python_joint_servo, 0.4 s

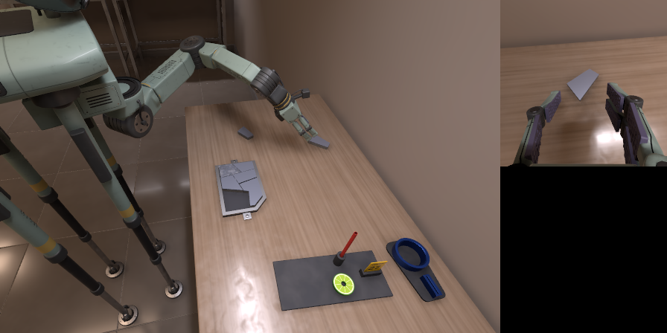R joints -33 102 81 115 112 70 -63, 760 -266 81, 60 -30 -74, -45 -89 0, 69. Torso joints 618. Base. Camera 181 -772 650, 38 57 -72, 84 -54 2
arm.servo_j([-0.574, 1.788, 1.421, 2.015, 1.958, 1.230, -1.100])
arm.gripper.move(0.069)
torso.move(0.618)
base.move(0.000, 0.000, 0.000)

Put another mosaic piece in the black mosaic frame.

arm.servo_j([-0.532, 1.805, 1.431, 1.929, 1.861, 1.251, -0.977])
arm.gripper.move(0.061)
